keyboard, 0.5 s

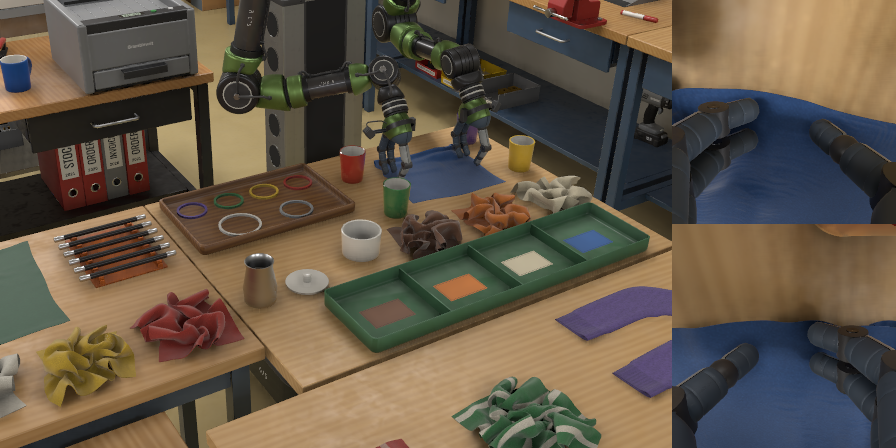R 156 983 1939, 0 100 0, -44 0 90, 34, tips 0 -26 145, 12 24 147, -12 25 147. L 350 983 2036, 0 100 1, 55 1 -84, 34, tips 0 26 146, 12 -25 147, -12 -25 146. Base. Camera 1003, 1 50 86, 100 -1 0

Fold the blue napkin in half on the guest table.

R> f6 x1 L> a1 f7 x1
